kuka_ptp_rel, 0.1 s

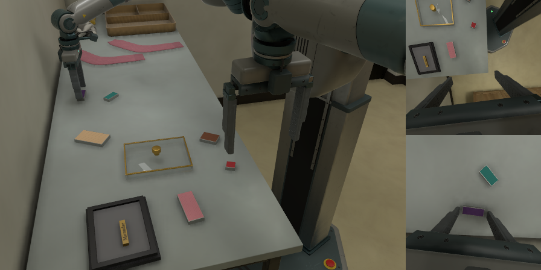R joints 47 85 -63 90 -93 74 -147, 455 -673 832, -1 1 -100, 48 88 0, 83. L joints 109 46 -91 140 -72 88 -16, 386 184 1061, 0 1 -100, -94 34 0, 128. Torso joints 705. Base. Camera 820 553 1465, -50 -64 -58, -79 61 0

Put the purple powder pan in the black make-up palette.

R: PTP_REL {A1 -0.26, A2 -0.09, A3 -0.16, A4 -0.11, A5 -0.08, A6 -0.50, A7 0.00}
R: GRIP(80.7)
